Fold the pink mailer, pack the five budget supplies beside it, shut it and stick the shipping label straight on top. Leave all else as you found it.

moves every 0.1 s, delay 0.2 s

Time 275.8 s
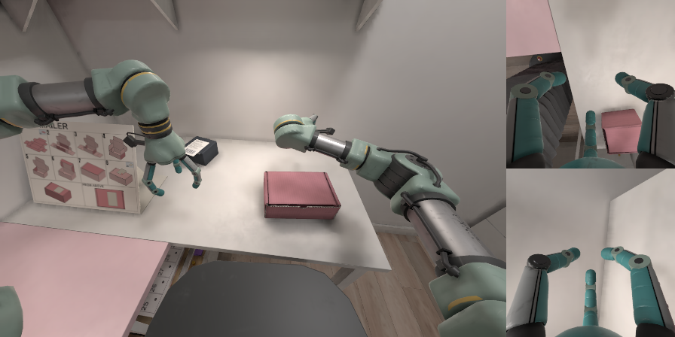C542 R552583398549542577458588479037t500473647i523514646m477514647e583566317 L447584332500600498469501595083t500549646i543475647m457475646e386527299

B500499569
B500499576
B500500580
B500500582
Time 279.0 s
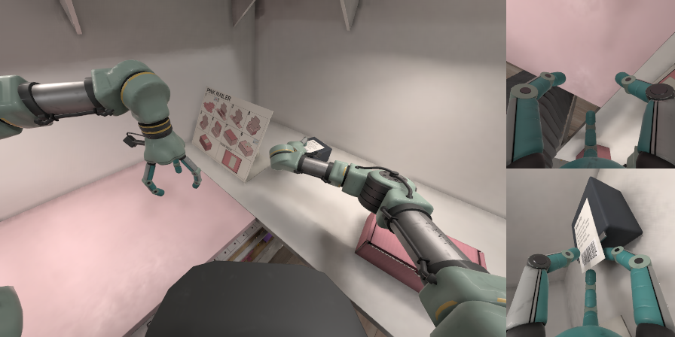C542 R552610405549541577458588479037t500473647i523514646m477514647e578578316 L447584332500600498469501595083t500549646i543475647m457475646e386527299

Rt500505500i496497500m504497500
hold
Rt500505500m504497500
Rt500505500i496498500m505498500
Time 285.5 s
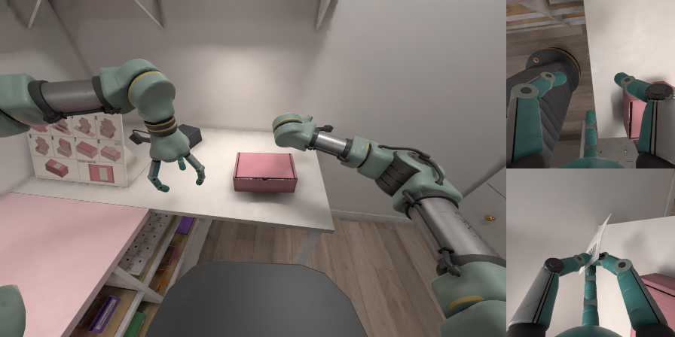C542 R548581397541541581461588475000t500491646i506502645m495503646e586565316 L451584338499600503472497596078t500546646i541476647m459476646e390526302

R472500456500462500500 L547501567516512502500t500493500i493504500m507504500
R472500457500462500500 L547502565516512502500t500493498i490505497m510505497
R472500458500462500500 L548503562517511502500t500498500i497501500m502501500
R470501460500464500500 L545503558516511501500t500495499i494503498m505503499
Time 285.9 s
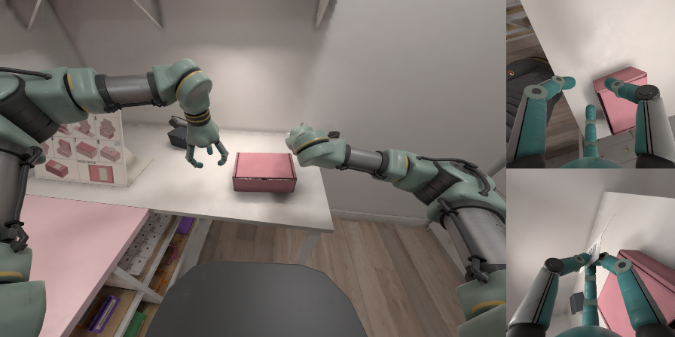C542 R537581383504541591474588461000t500491646i506502645m495503646e601564309 L466585361498598520485480597049t500531646i529484647m471483646e406526313

R466503463500466500500 L539502552514510501500t500487496i484509494m515509494
R462507472500475500500 L529501540511507501500t500499500i498502500m502501500
R461511483500484500500 L519500528508505500500t500492497i489507496m511506496
R467511492 L510499515t500507503i509495504m492495504
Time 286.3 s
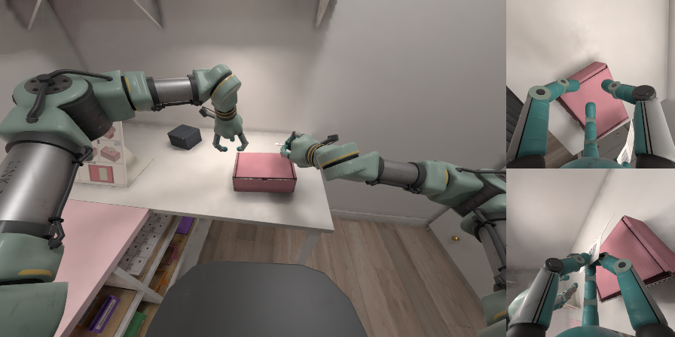C542 R527582370467542585492588454000t500491646i506502645m495503646e612564300 L481586382500593536498464593033t500525645i521488644m478487645e422529321

R477509497500496500500
R487504498 Lt500507503
R495501498500499501500
hold
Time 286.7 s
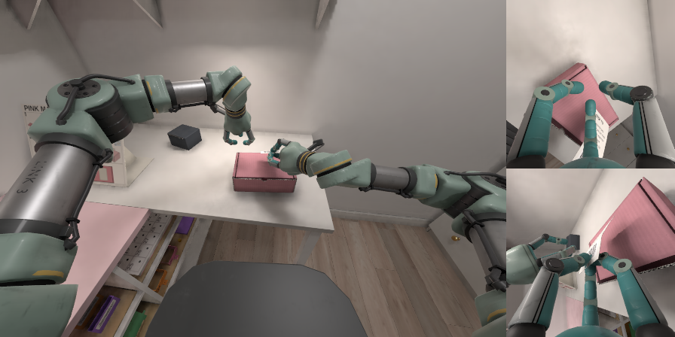C542 R515586365456542579499588453000t500491646i506502645m495503646e609567302 L487587389501591542502458591032t500525646i520488645m479488645e429531322

hold
hold
hold
hold
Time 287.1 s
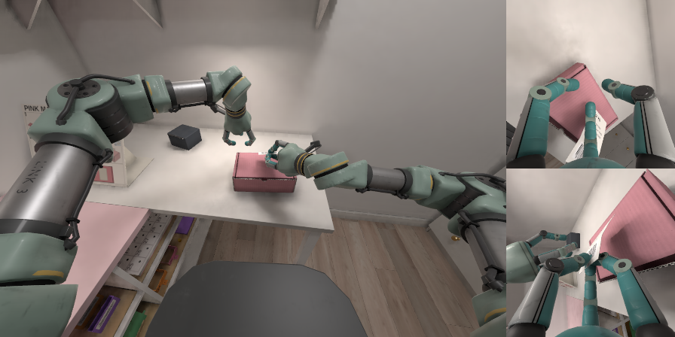C542 R514587365455541579499588453000t500491646i506502645m495503646e609568303 L487586389501591542502458591040t500528647i524486646m476486646e429531322

hold
R499498500
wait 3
R499503506
R500507514
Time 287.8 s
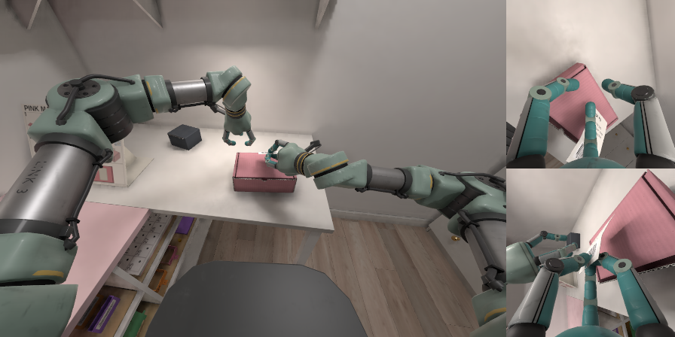C542 R514586366455541579498588453000t500491646i506502645m495503646e609567303 L487586389501591542502458591040t500528647i524486646m476486646e429531322

R501511521500500499500
R502511522
R502512515
R501513506 L503500499499500500500
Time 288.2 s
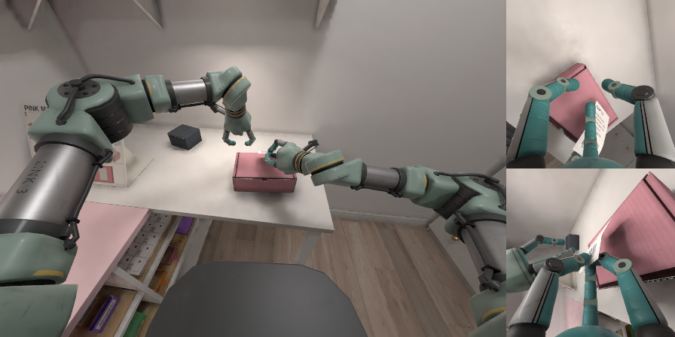C542 R514590372455542579499588453000t500491646i506502645m495503646e607569304 L487586389501591542502458591040t500528647i524486646m476486646e429531322

R500515497 L524503503495500501500
R500517492 L548508507491500501500
R500518489 L562514507490500501500
R502518489 L561518504492500500500
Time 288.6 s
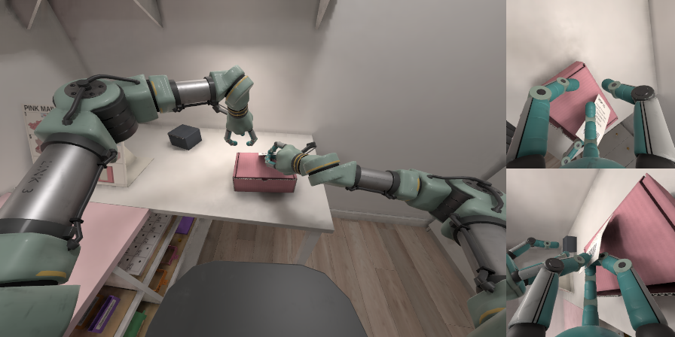C542 R515594373455542579499588453000t500491646i506502645m495503646e608571303 L490587390501592540502460592040t500528647i524486647m476486646e431531323

R501516490 L548519500
R499514492 L535516497498500500500
R498509494 L522512497500500500500
L514508498
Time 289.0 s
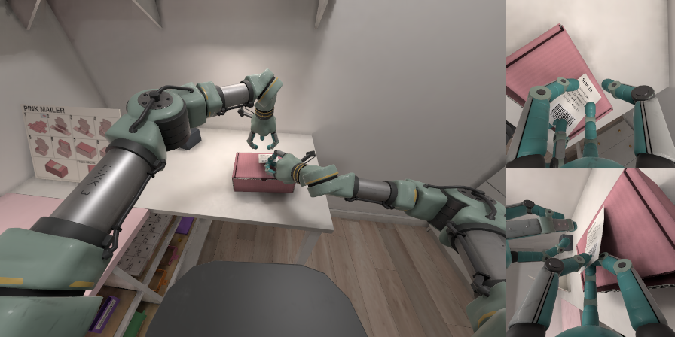C542 R515600370455542579499588453000t500491646i506502645m495503646e607576301 L509593391501595531502469595040t500528647i524486647m476486646e455536324

hold
hold
hold
hold
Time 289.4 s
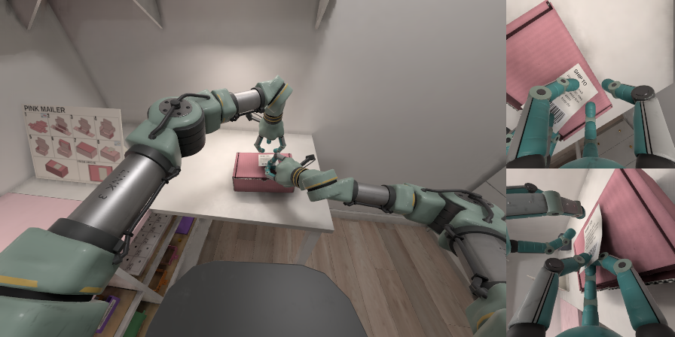C542 R515602369455542579499588453000t500491646i506502645m495503646e608578301 L514597391500595531502469595040t500528647i524486647m476486646e463539324

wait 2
L499509498
L499519498
L499523498
L499519498
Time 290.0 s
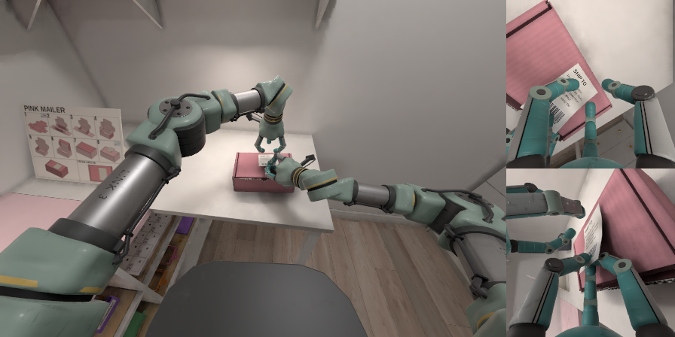C542 R515602369455542579499588453000t500491646i506502645m495503646e608578301 L515597392501595531502469595040t500528647i524486647m476486646e463539324

L499513498
L498510498
L498506498
hold
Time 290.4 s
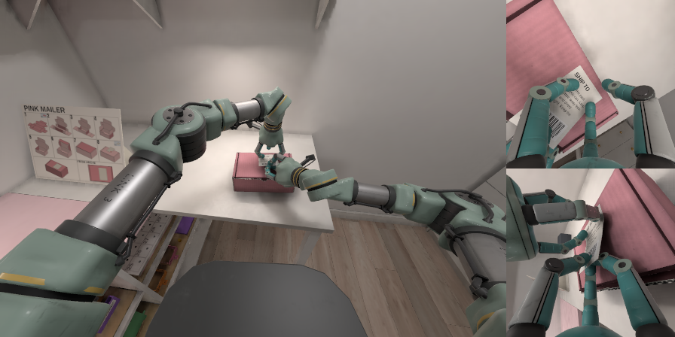C542 R515602369455542579499588453000t500491646i506502645m495503646e608578300 L515604391500595531502469595040t500528647i524486647m476486646e463544325

hold
hold
R498497499t500506497i493496496m509495495 Lm500498502
R498496499t500500501i499500500m501500500 Li501498501
Rt500498500i501501500m499501500 Li501497501
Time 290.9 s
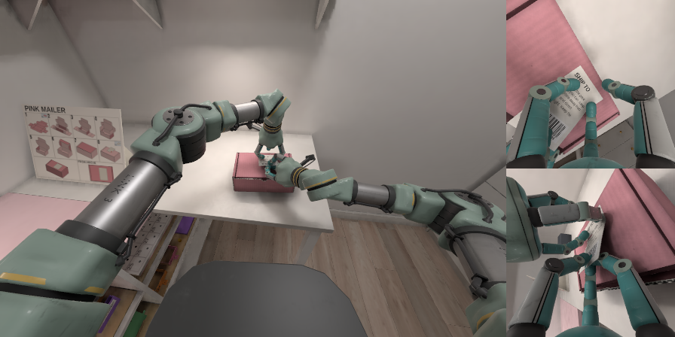C542 R515602370455542579499588453000t500491646i506502645m495503646e608578301 L515605392501595531502469595039t500528647i524487646m475487646e462544325

R498496499t500497500i502501500m498501500 Lm499497502
R499497500t500497499i503502499m497501499
Rt500492500i507505500m491505500
Rt500492500i511508500m488506500 Li500496501
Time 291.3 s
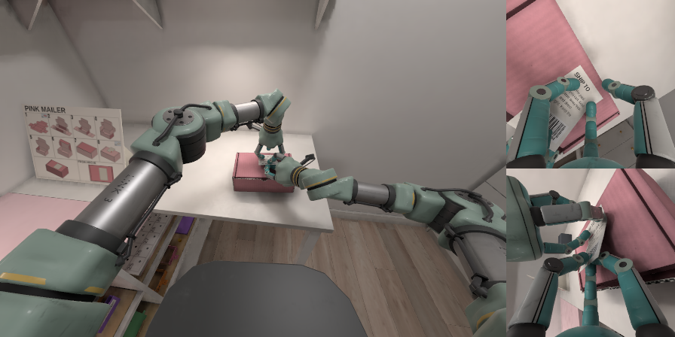C542 R515601369455542579499588453003t500488647i508503646m493504647e607578301 L515604392501595531503469595039t500528647i525487646m476487646e462544325

Ri513508501 Lm499496502
Ri513507501m495503500 Lm499496502
Rt500499500i511505501 Li502497502
R500499498i509503502
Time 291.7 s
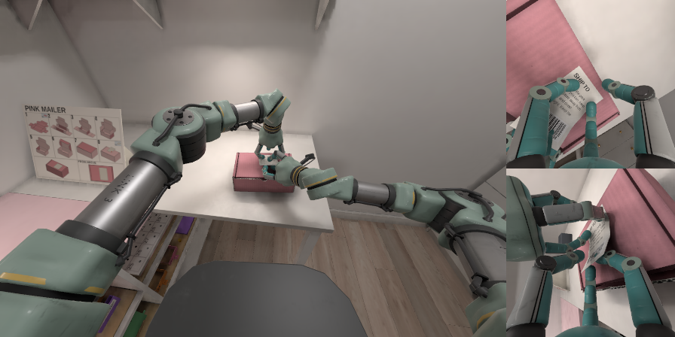C542 R515601370455542579499588453023t500480646i515511645m482510647e608578302 L515604392501595531502469595039t500528647i523485646m475487647e463544325

R500499493i507501502 Lm499494501
R500499488i506500502 Li503499502
R500498484i504499502 Lm500494501
R500495482i497498500 Li504499502m500494501
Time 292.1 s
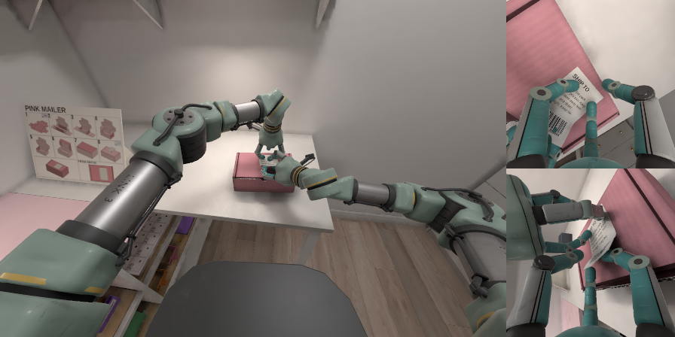C542 R514601369455542579499588453028t500479646i521514646m482510647e608578301 L515604392501595531502469595039t500528647i523485646m475488647e463544325

R501488482i494497500 Lm500493501
R504480484i494497499 Li504499502m499493501
R511470489 Li504500502
R522466495 Li505500502
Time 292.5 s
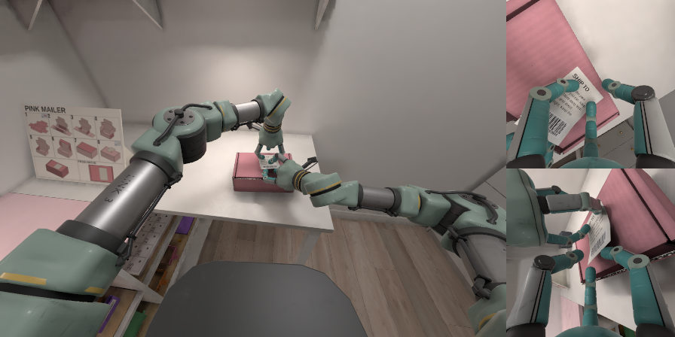C542 R515600364455542579499588453028t500479646i522512647m482510647e609578300 L515604392500595531502469595039t500528647i523485646m476487647e463544325

R542471503
R559479509
R569487514
R571489516 Li506500502
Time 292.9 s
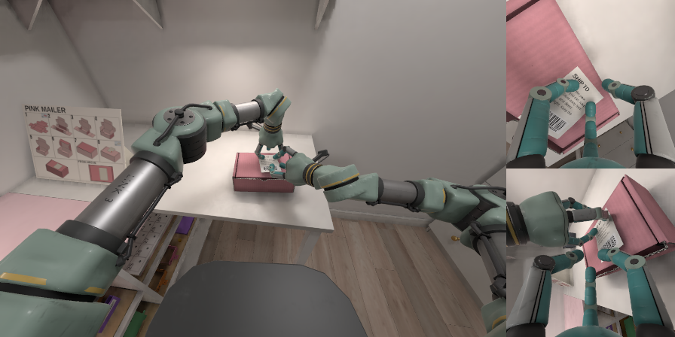C542 R524590362455542579499588453026t500479646i519510647m482510647e620568293 L515604392501595531502469595039t500528647i523485646m476486647e463544325

R572490518 Lm498494501
R571488518
R566490516 Li506500502m497494501
R557491513
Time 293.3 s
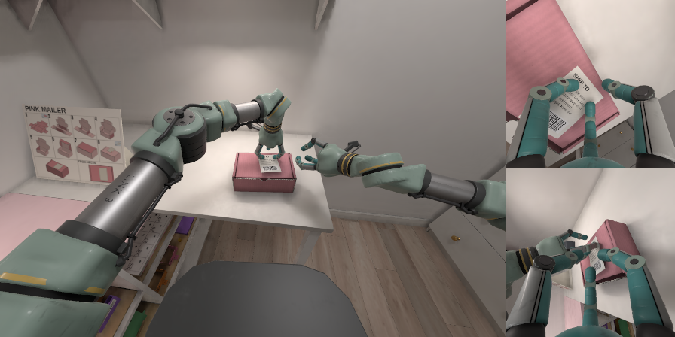C542 R545587367455542579499588453026t500479646i519510647m482510647e629563281 L514604392500595531502469595039t500528647i524485647m477486646e462544325

R541493509
R527495505 Li506500502
R512496502 Lm496495502
hold
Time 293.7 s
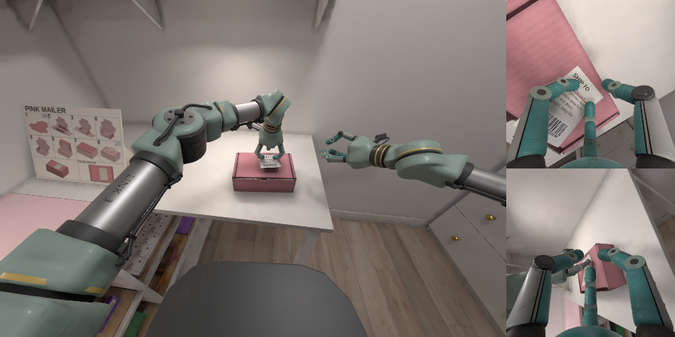C542 R565584372455542579499588453026t500479646i519510647m482510647e636557271 L514604392500595531502469595040t500528647i524486647m476485646e462544325

hold
Li506499502
Lm496496502
hold
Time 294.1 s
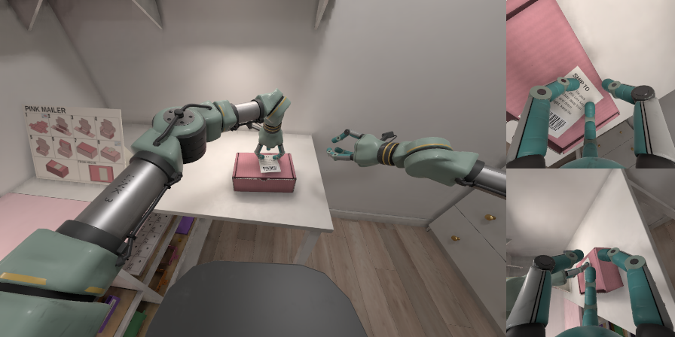C542 R569583372455542579499588453026t500479646i519510647m482510647e637556269 L514604392501595531502469595040t500528647i525487647m476485646e462544325

Lm495496503
Li506498502
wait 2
R498500500 Lm494497502
Li505497501
R498500500
hold
Li504496502
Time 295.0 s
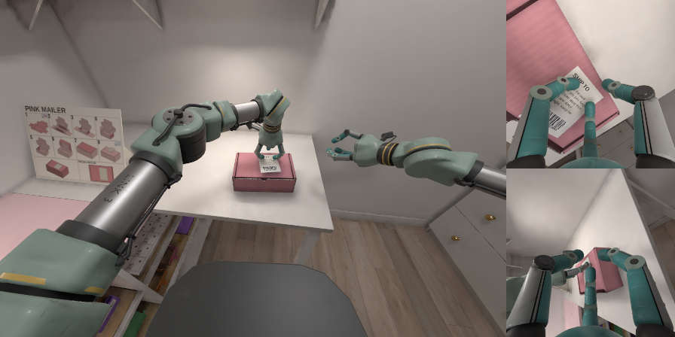C542 R569583372455542579499588453026t500479646i519510647m482510647e637556269 L514604392501595531502469595040t500528647i525487647m476485646e462544325

Lm494498503
Lm493498503
L499505500500502500500
L499506500500505500500i503496501
L499506500500507500500i503495501m493498502
L500506499500508501500
L500506499500507501500
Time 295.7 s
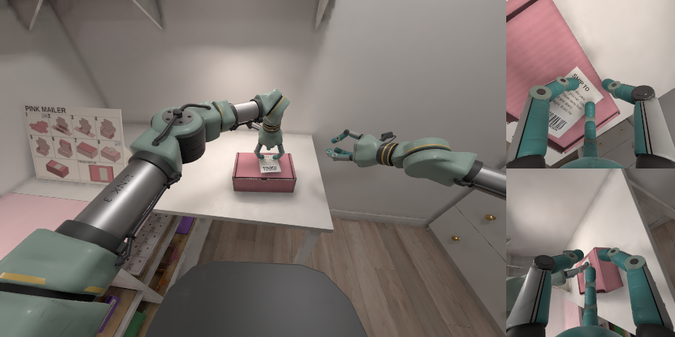C542 R569583372455542579499588453026t500479646i519510647m482510647e637556269 L514604392502595531505469595041t500528647i525486647m476485647e462544326

Li503497501m494498502
hold
hold
R478506497497496495500 Li503498502
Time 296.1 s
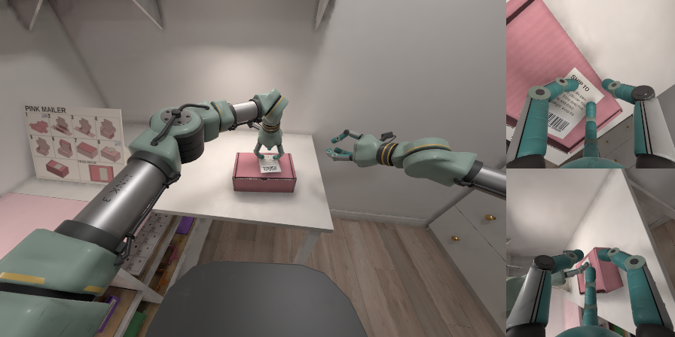C542 R569584372455542579499588453026t500479646i519510647m482510647e637556269 L515604392503595530512470594041t500528647i525485646m475487647e461544326

R457513494493491490500
R439519491490487486500 Li503499502m494496502
R435520491489487485500
R435521490489487484500
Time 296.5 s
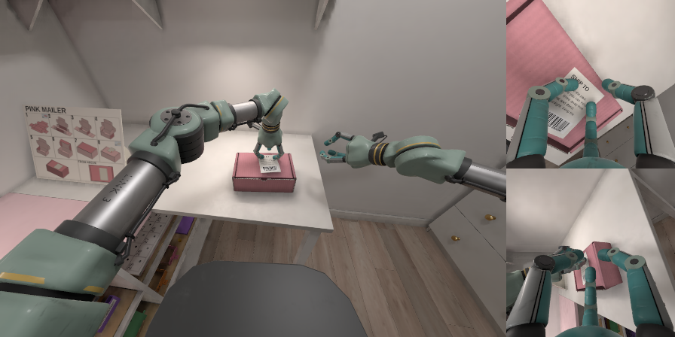C542 R558587371453550573510585448026t500479646i519510647m482510647e633555277 L514604392503595530512470594041t500528647i525485646m475487647e461544326

R436521489489487485500 Li503499502
R442522491491488487500e461488546
R450522494493491490500 Li503500502m495495502
R462522497
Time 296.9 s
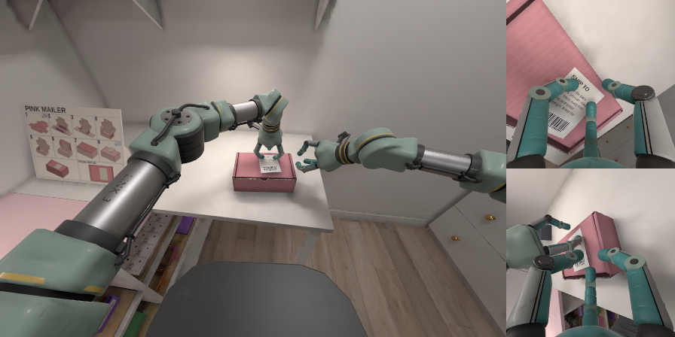C542 R540594368453565560530576442026t500479646i519510647m482510647e625552289 L515604392503595530512470594041t500528647i525485646m475487647e461544326

R473519499498498497500
R483514499
R489510499 Li503500502m495494502
hold
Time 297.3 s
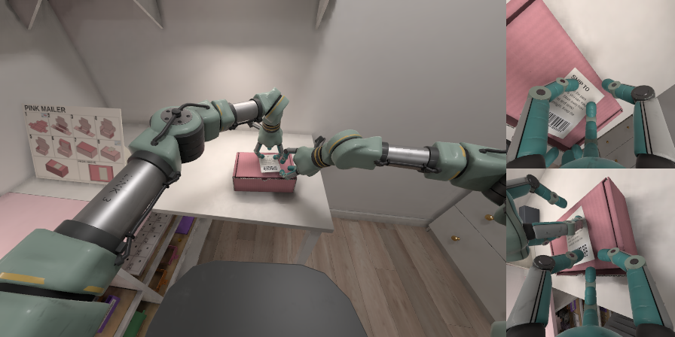C542 R527602366454571554539571441026t500479646i519510647m482510647e614551300 L515604392503595530512470594041t500528647i525485647m475487647e462544325

hold
Li503500502m496494502
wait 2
R495500500 Li503500501m496494501
R492501500
R490501500
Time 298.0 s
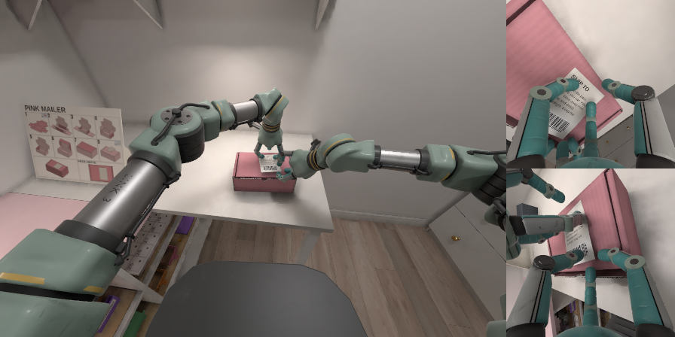C542 R525603366454571554539571441026t500479646i519510647m482510647e613552301 L515604392503595530512470594040t500528647i524486647m475486647e462544326

R491500500
R492499500 Lm497494502
R494499500 Li503501502
R495499499
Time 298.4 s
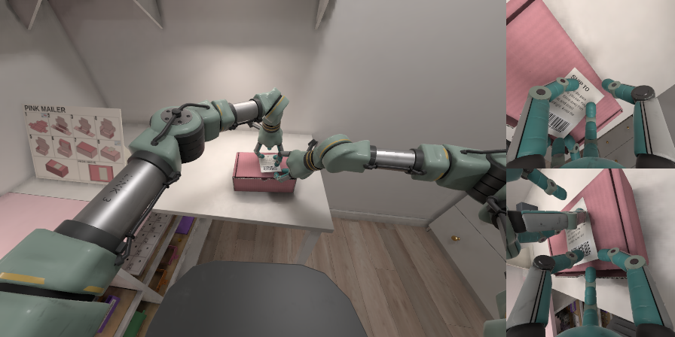C542 R523604366454571554539571441026t500479646i519510647m482510647e612552302 L515604392503595530512470594041t500528647i525486646m475486646e462544325

hold
hold
L499506499
Li503499501
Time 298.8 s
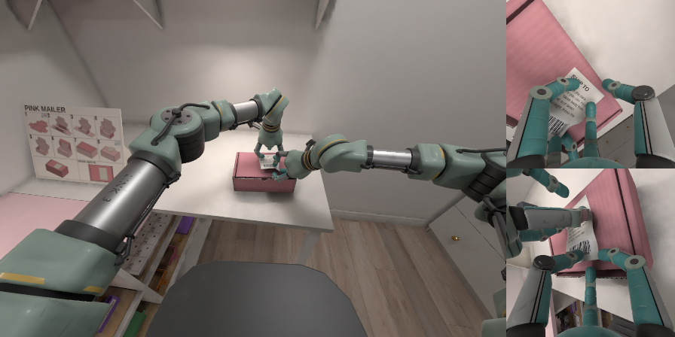C542 R521604366454571554539571441026t500479646i519510647m482510647e610553303 L515604392503595530512469594040t500528647i525487647m475486646e462544325

hold
hold
L499503499m497494502
L499501500i502498501
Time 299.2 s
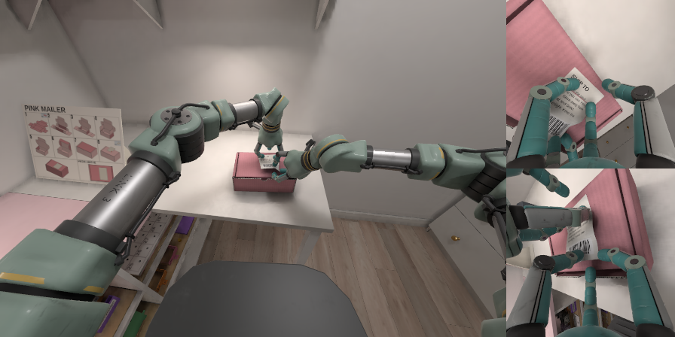C542 R521604366454571554539571441026t500479646i519510647m482510647e610553303 L515604392503595530512469594040t500528647i525487647m475486646e461544326

L499498500
L499496499m497494502
L499493498
R499498499 L500491497i499500500m497497501
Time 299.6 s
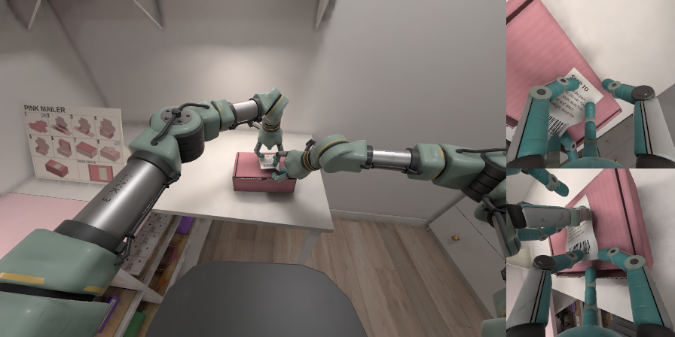C542 R521604366454571554539570441026t500479646i519510647m482510647e610552303 L515604392504595530512470594041t500528647i525486647m475484647e462544325

L500491497i498501499m499500500
Lm502504499
Lm503505498
hold
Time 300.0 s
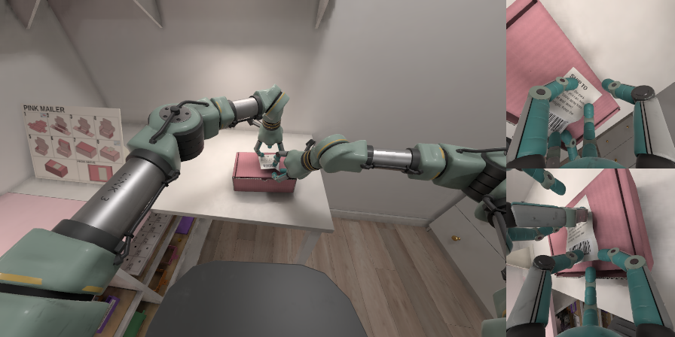C542 R521604366454571554539571441026t500479646i519510647m482510647e610552303 L515602391503595530512470594044t500528647i525485647m473481648e462542325

hold
R499499499502506500500 L488499498500499499500
R498499499503512501500 L478499498500497499500
R497500499505518501500 L468498498501496500500
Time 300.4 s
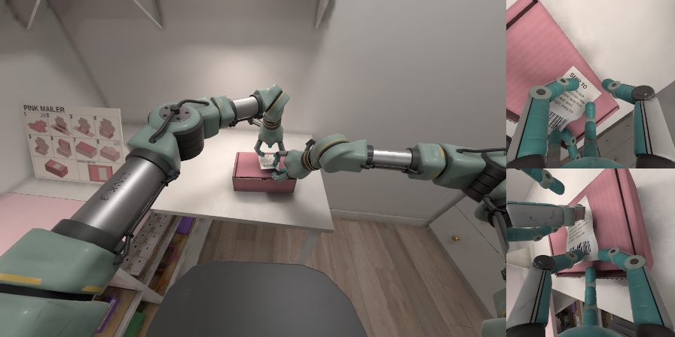C542 R521604366454571554539571441026t500479646i519510647m482510647e610552303 L515601391503595530512470594041t500528647i525486647m475485646e462542325

R496499500506520501500 L467498497501496500500
R496499501506521501500 L470498497500496500500
R497499501507521501500 L474499497500496500500
R497499502507521501500 L476499497499496500500
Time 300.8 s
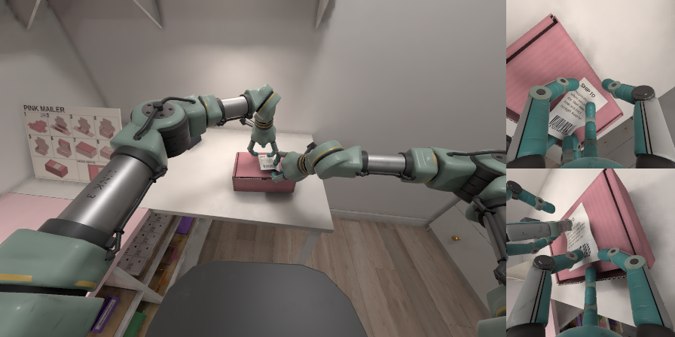C542 R521604366463568564528573438026t500479646i519510647m482510647e608555304 L507601391503595531509469595041t500528647i525486647m475485646e453541326

R497499502506520501500 L477499498500497500500
R497499502505519501500 L481499498500498500500
R497498502504517500500 L485499499500498500500
R498498502503513500500 L489499498
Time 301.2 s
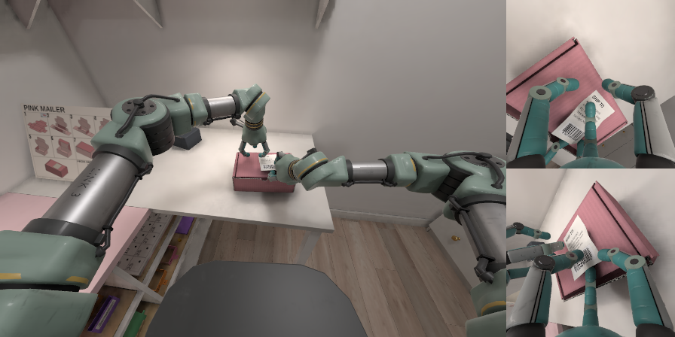C542 R521604367479562575513578439026t500479646i519510647m482510647e601559309 L499601391501595531505469595041t500528647i525486647m475485646e445540326

R499498501502509500500 L491498498
R499499500501505500500
hold
R499499499 L499499499
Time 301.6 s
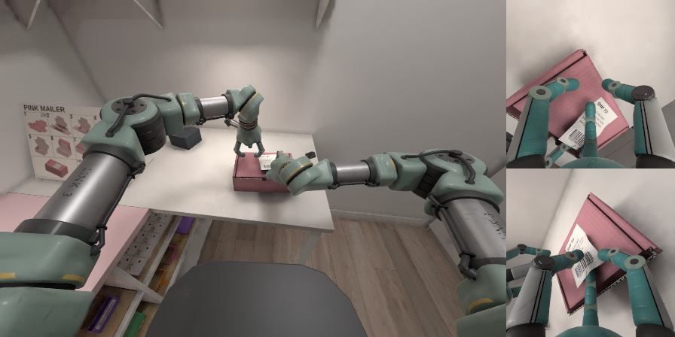C542 R521604369492559580502581441026t500479646i519510647m482510647e594560313 L495601390501595531503469595041t500528647i525486647m475485646e441540326

hold
hold
hold
hold
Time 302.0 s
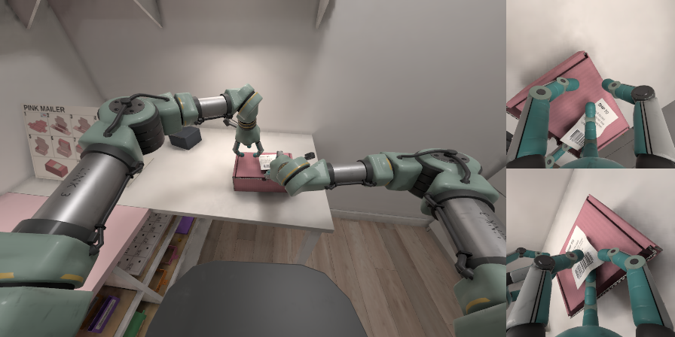C542 R521604369493559581501581441026t500479646i519510647m482510647e594560313 L494601391501595531503469595041t500528647i525486647m475485646e441540326

hold
hold
R501498498 L500498498
hold
hold
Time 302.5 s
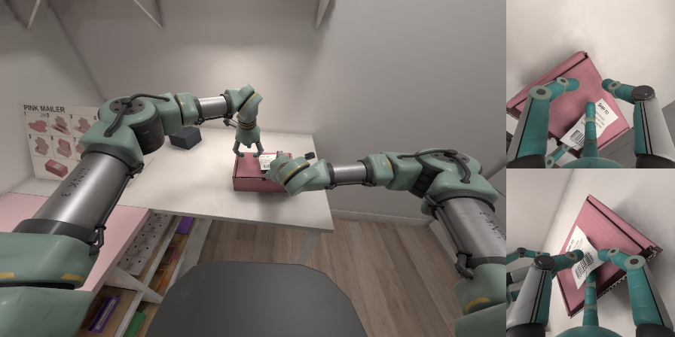C542 R521604369493559581501581441026t500479646i519510647m482510647e594560313 L494601391501595531503469595041t500528647i525486647m475485646e441540326

hold
hold
R502498499500501501500
R505498500500502502500
